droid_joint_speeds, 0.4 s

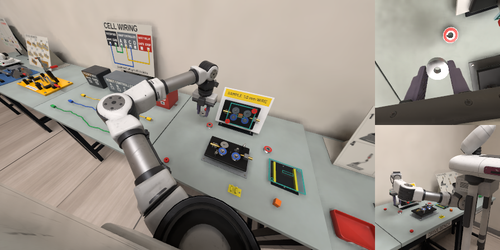R joints -60 102 87 97 78 91 -26, 757 93 114, 1 0 -100, -20 -98 0, 36. Torso joints 580. Base. Camera 247 23 552, 66 20 -72, 29 -96 0

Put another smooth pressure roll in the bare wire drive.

[-0.13, 0.13, -0.12, 0.85, -0.15, -0.15, -0.96, 1.00, -0.001, 0.000, 0.000, 0.000]
